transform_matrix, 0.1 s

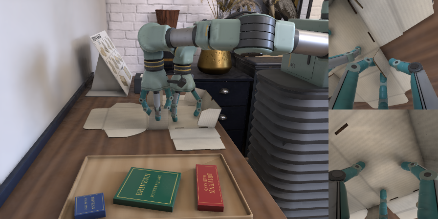R 536 7 19, 0 0 -100, -50 87 0, 93, tips 0 -55 147, 47 27 147, -47 27 147. L 629 110 59, -7 -9 -99, 1 100 -9, 31, tips 0 23 147, 20 -11 147, -21 -12 146. Base. Camera 681 941 370, -8 -94 -34, -100 9 1
right matrix: -0.868 -0.497 0.000 0.536 -0.497 0.868 -0.003 0.007 0.002 -0.003 -1.000 0.019; gripper: 0.093; thumb: 0.000 -0.055 0.147; index: 0.047 0.027 0.147; middle: -0.047 0.027 0.147
left matrix: -0.998 0.009 -0.069 0.629 0.015 0.996 -0.090 0.110 0.068 -0.091 -0.994 0.059; gripper: 0.031; thumb: 0.000 0.023 0.147; index: 0.020 -0.011 0.147; middle: -0.021 -0.012 0.146
base: 0.000 0.000 0.000

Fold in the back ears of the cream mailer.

right matrix: -0.864 -0.504 -0.002 0.535 -0.504 0.864 -0.004 0.007 0.003 -0.002 -1.000 0.009; gripper: 0.096; thumb: 0.000 -0.056 0.147; index: 0.048 0.028 0.146; middle: -0.048 0.027 0.147
left matrix: -0.998 0.010 -0.067 0.628 0.016 0.996 -0.090 0.110 0.066 -0.091 -0.994 0.059; gripper: 0.022; thumb: 0.000 0.018 0.147; index: 0.015 -0.008 0.147; middle: -0.017 -0.010 0.146
